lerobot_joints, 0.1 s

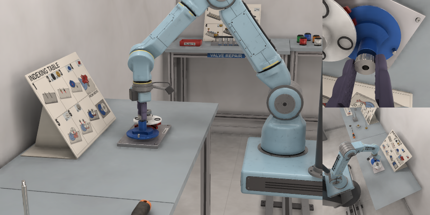R joints 1 27 16 109 -24 53 -27, 520 94 892, 0 0 -100, -56 83 0, 27. Torso joints 431. Base. Camera 82 1655 1387, 23 -93 -28, -97 -23 -2
{"j1.pos": 0.8, "j2.pos": 27.5, "j3.pos": 16.4, "j4.pos": 108.9, "j5.pos": -24.4, "j6.pos": 52.8, "j7.pos": -27.1, "grip.pos": 37, "t1.pos": 431.1, "forward.pos": 0.0, "left.pos": 0.0, "turn_left.pos": 0.0}

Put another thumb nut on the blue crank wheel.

{"j1.pos": -4.8, "j2.pos": 27.7, "j3.pos": 9.2, "j4.pos": 107.4, "j5.pos": -19.8, "j6.pos": 53.0, "j7.pos": -3.5, "grip.pos": 26, "t1.pos": 431.2, "forward.pos": 0.0, "left.pos": 0.1, "turn_left.pos": 0.0}
